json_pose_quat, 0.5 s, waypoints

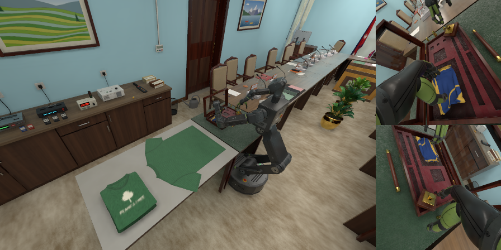R 403 -213 120, -13 -12 -98, 75 64 -17, 85, tips 15 -2 124, 23 97 127, 6 97 125, -10 40 66, -21 39 60. L 505 114 98, 0 1 -100, -22 98 1, 56, tips 15 -11 124, 21 -83 125, 4 -82 125, -12 -83 122, -28 -85 109. Base. Camera -379 1450 1147, 57 -54 -62, -66 -75 4
{"right": {"position": [0.403, -0.213, 0.120], "rotation": [0.035, -0.416, -0.905, 0.080], "gripper": 0.085, "thumb": [0.015, -0.002, 0.124], "index": [0.023, 0.097, 0.127], "middle": [0.006, 0.097, 0.125], "ring": [-0.010, 0.040, 0.066], "little": [-0.021, 0.039, 0.060]}, "left": {"position": [0.505, 0.114, 0.098], "rotation": [0.001, 0.111, -0.994, -0.003], "gripper": 0.056, "thumb": [0.015, -0.011, 0.124], "index": [0.021, -0.083, 0.125], "middle": [0.004, -0.082, 0.125], "ring": [-0.012, -0.083, 0.122], "little": [-0.028, -0.085, 0.109]}, "base": [0.000, 0.000, 0.000]}

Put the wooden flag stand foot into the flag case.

{"right": {"position": [0.409, -0.200, 0.110], "rotation": [0.035, -0.394, -0.914, 0.087], "gripper": 0.086, "thumb": [0.015, -0.005, 0.124], "index": [0.023, 0.099, 0.125], "middle": [0.006, 0.098, 0.125]}, "left": {"position": [0.467, 0.123, 0.104], "rotation": [-0.001, 0.248, -0.969, 0.003], "middle": [0.004, -0.083, 0.125]}}
